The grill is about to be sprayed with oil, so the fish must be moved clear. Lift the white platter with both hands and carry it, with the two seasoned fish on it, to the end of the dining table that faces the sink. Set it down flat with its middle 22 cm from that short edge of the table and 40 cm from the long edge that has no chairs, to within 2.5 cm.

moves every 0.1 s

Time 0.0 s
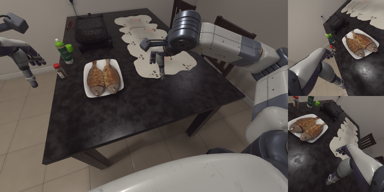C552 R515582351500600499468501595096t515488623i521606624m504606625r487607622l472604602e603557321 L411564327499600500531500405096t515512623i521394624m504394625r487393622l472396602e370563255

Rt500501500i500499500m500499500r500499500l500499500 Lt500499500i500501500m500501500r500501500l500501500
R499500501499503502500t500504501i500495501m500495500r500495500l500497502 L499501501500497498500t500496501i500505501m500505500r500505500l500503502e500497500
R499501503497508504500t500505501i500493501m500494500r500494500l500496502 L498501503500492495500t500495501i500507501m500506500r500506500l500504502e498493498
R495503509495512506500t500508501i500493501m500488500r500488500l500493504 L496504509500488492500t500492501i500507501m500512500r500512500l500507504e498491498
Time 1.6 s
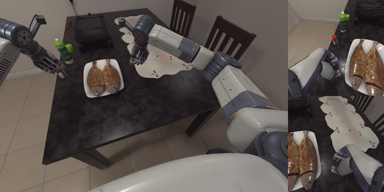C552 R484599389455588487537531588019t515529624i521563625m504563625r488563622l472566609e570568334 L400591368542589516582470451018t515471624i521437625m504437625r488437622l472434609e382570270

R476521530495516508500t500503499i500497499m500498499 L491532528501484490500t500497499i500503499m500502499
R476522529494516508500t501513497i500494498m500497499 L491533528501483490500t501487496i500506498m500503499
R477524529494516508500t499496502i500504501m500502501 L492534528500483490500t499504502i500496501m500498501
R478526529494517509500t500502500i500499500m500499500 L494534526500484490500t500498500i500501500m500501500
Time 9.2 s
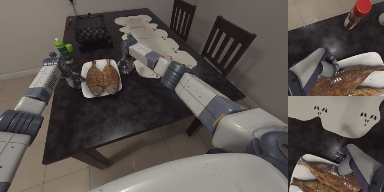C552 R462628414423560521564574521023t515528624i521566625m504567625r488565622l473567609e533575332 L401634391550562560565427521000t517453620i518441625m504442625r488443622l472442610e407584285

R497522498t500503499i500497500m500499500
R494515497t501514496i500491498m500494499
R489508496t499497502i500500501m500497501
R486504495t500502500i500498500m500499500r500497500l500498500
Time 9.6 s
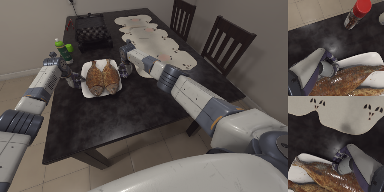C552 R458634413423559522563575520009t516537623i521560625m504563625r488562622l473564609e528577330 L401634391550562560565427521000t518453620i520441625m504442625r488443622l472442610e407584285

R488501496t501510496i500493498m500496499
R491501496t500499501i500499500m500499500
R492500496t500499501i500499500m500499500r500497500l500496500
R490499496r500497500
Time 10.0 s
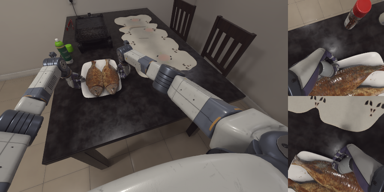C552 R455635412423560522564575520006t517541622i521561625m504561625r488559622l473560609e524576328 L401634391550563560565427522000t518453620i520441625m504442625r488442622l472442610e406584285

Rt499500500i500496499m500499500r500497500l500496500
Rt499500500i500494499m500498500r500498499 Lt498480489i500521491m500512494
R495497497t499501500i500494498m500498500r500497499l500499500
Rt499501500i499493498
R495497497t499502499i499493497m500498499l500499500
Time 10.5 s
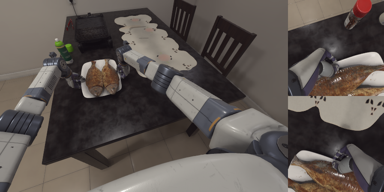C552 R455635412423560522564574520001t517544621i521561625m504560625r487558622l473559609e522575328 L401634391550563560565427521000t517453620i517441625m503442625r488442622l472442610e406584285

Rt499503499i499492498m500498499
Rt499504499m500497499
Rt499505498i500491497r500497499l500498499
Rt499506498i500490497m500497499
Rt500507498i500489497m500496499
Rt500508497r501497499l500499500
Rt500509496i499488496m500495498
Rt500511495i499487495
R494496497t500512495i499486495m500494498
R493494496t500513494 L504493500
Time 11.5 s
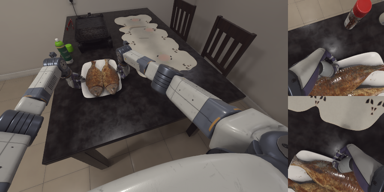C552 R455635412423560522564574520000t517545621i522560626m504558625r488557622l472558609e522575328 L401634391550562560565427521000t517453620i517441625m503442625r488442622l472442610e406584285

R492490496t500514494i499485495 L504490500t498480489i502522491r500505498l502504498
R492485496t500515493i498484494m501493497r500496498 L504485501
R492479496t501515493i498483494 L504480500
R494473496t501516492i498481493m501491496 L505476500t498481490i504523490l503504499
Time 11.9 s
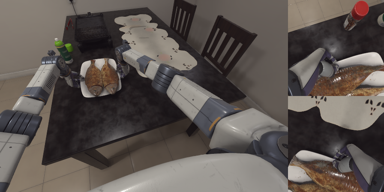C552 R454633411424561522564574519000t517547621i521561626m504560625r487558622l472560610e523575328 L401631391550563560565427522000t516453620i516441625m503441625r487442622l470441610e406583284

R495471496t501517491l501497499 L506474499
R495473496t501517491i499480492m500490496 L506475500
R494477497t502518490i500480492 L505480500i500520491
R494482496t502519490i500479492 L505486499
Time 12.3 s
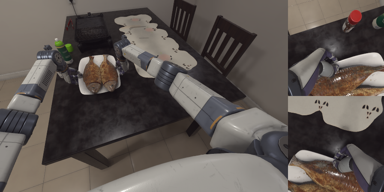C552 R454627411423560522564574520000t517548621i520561626m504560626r487559622l472560610e526573329 L401624391550563560565427522000t516453620i521441626m503441625r487442622l471441610e404581284

Rt502520489i500478491m500489495 L505490499
R495489496
Rt502522487i498477490r501494498 L506493500
hold
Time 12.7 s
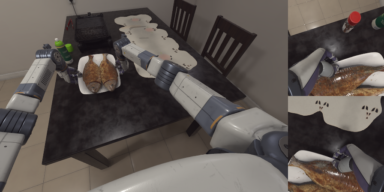C552 R454626411423560522564574520000t519548621i526560626m503559625r487559622l473560610e526573329 L401623391550563560565427522000t516453620i521441625m503441625r487442622l471440610e404581284

Rt501524486m502488495
hold
hold
R497488495 L507493497
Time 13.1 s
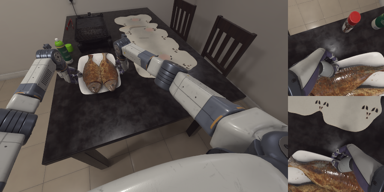C552 R454626411423560522564574519000t521547621i530559626m505558626r487558622l474561610e526573329 L401623391550562560565427522000t516453620i521441625m503441625r487441623l471440610e404581284

R499486492 L509492495
R506485486 L515491488
R512486478e537516504 L522490480l503507498
R521487468e549521503 L531491469e485520477
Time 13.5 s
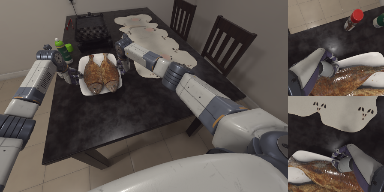C552 R458624407424561522564574519000t521547621i530559626m505559626r487559622l474561610e536577331 L405623387549562560565427522000t516453620i521441625m503441625r487441623l471440610e401585280

R527486461e555520500 L536491463e484522474
R531487456e557518497 L541494458500501499500e487522473
R533489454 L542494456e491521475
R533491454 L542495456e494519478
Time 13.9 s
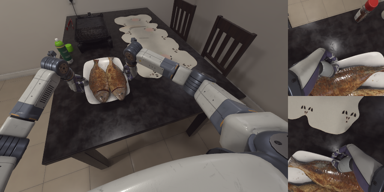C552 R471623391424560522564574519000t521547621i530559626m505559626r487559622l474561610e559585329 L418622371549562561565428522000t516453620i522441625m503441625r487441622l471440610e395595268

R533492454 L542495457e496517481
R533493455 L541497458e499515483
R531494457 L540498460e501514485
R527498461 L536502464e503513487
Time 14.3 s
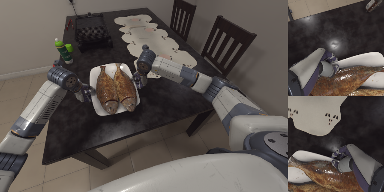C552 R485623375423560522564574520000t521547621i530559626m505559626r487559622l474561610e578588323 L432622354549562561565427521000t516453620i522441625m503441625r487441622l471440610e393601260

R521503467 L531506470e504513490
R515509474 L525512477e505512491
R509514481 L520516484e506511492
R503515488 L514517490e506509493
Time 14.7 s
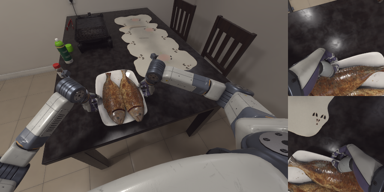C552 R494629365424561522564574519000t521547621i530559626m505559626r487559622l474561610e589590318 L441628345549562561566428521000t516453620i522441625m503441625r487441622l471440610e394606255

R499514492 L510516495e505507495
R496511494 L507513498t497482490m501513493l504507498e504505497
R495507496 L506508499e503503500
L506503499
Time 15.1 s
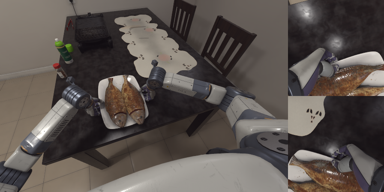C552 R495636364423560522564574519000t522547621i531560626m505558625r487557622l474559609e590593315 L442634344549563560566428521000t516453620i522440626m503442625r487442622l473442610e395609252

R495498496
Lt497482491i498521491l502504498
hold
hold
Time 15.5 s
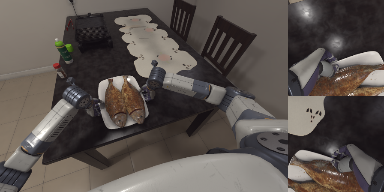C552 R495636364423560522564574520000t522547621i531560626m505558625r487557622l473558609e590593316 L442635344549563560565428522000t516453620i519440625m503441625r487442622l472442609e395609253

R498497497t498522488i489481493m500490496l499499500 L503499500t499491496i501512496m501507497r500502499l501502500
R500496498t495508496i490488495m499496497r500500499l499502500 L501498499t501500500i501500500m500501500r501500500l501500500
R503495498t494491502i493497498m499502499r500504500l500503500 L497497497t500502500i501498500m500498500r500498500l501498500
R507495499t494485503i499501499m499503499r500505500l500504500 L492495495t500503500i501498500m500498500r500498500l500498500
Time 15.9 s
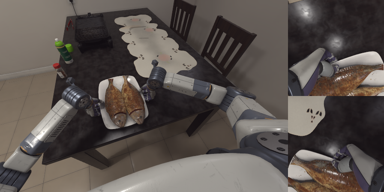C552 R495635364423560522563575520000t520545621i522560626m504559625r487559622l473560609e591592315 L442635344550562560565427521001t516454621i519437626m503439626r487440623l472440610e395609252

R513494501t494484503i499502499m500503500l500504500 L485494493m500499499
R516493503t495485503 L481493492l501500500
R520490505t498493501i499501500 L478489493
R522484507t500494500i500506500m500506500r500506500l500507500 L479485493t500509502i500496500m500495500r500492499l500492500
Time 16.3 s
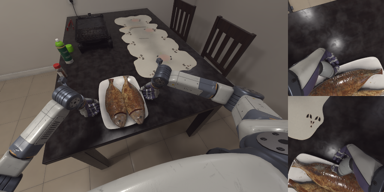C552 R501632365423559522563575520019t514528625i521562625m504562625r487563622l473564609e596590314 L435631342550562560565427521003t516456620i520437626m503438625r487439622l472439610e390607249

R522476507t501490499i500513500m500513500r500513500l500514500 L480476494t499521503i500488499m500487500r501488499l500487500e484486495
R521469506t501497500i500506500m500506500r500506500l500506500 L481470493t499514503i501496499m501495500r500494500l500493499
R517469505t501488500i500513500m500513500r500511500l500513500 L485468495t499520502i501488500m501488500r500488500l500487500
R513473504t500482500i500518500m500518500r501514500l500515500 L489473496t500523501i500482500m501482500r500486501l500480499
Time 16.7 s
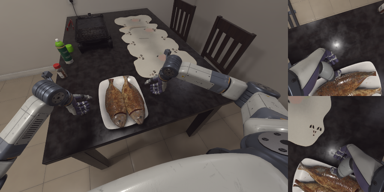C552 R510621368423559522563575520037t515521624i521573625m504573625r487573622l473576610e602583313 L427620339550562560565427521031t515475624i521428625m504429625r487428622l472427610e384601248

R507484502t500483500 L494484498t500521500i500483500r501486500
Rr500511499 Lr500488500l501491498
Rl500503499 Lt500505500m500496500r500493499
hold
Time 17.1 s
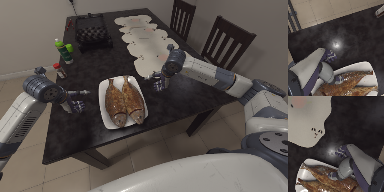C552 R512617368423559522563575520070t515504624i521589625m504589625r488589621l473590609e603581313 L425616338550562560565427521069t515495624i521411625m504411625r487411622l472409608e383600248

Rr500501500
Ll500501501
hold
R499500501 L500499500l500500501
Ll500499500
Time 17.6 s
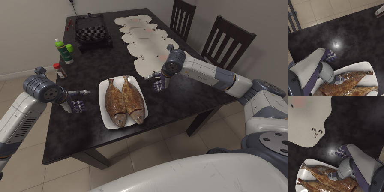C552 R511617368423559522563575520070t515504624i521589625m504589625r488590621l472592608e603581313 L425616338550562560565427521070t515496624i521411625m504410625r487410621l472409609e383600248

hold
hold
R500500500
hold
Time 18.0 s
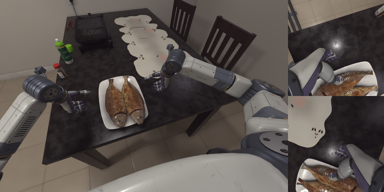C552 R511617368423559522563575520070t515504624i521589625m504589625r488590621l472592608e603581314 L425616338550562560565427521070t515496624i521411625m504410625r487410621l472409608e383600248

hold
hold
hold
hold
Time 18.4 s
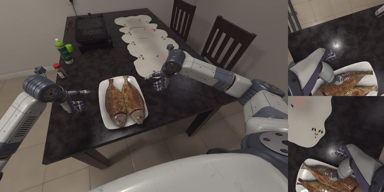C552 R511617368423559522563575520070t515504624i521589625m504589625r488590621l472592608e603581313 L425616338550562560565427521070t515496624i521411625m504410625r487410621l472409608e383600248

done
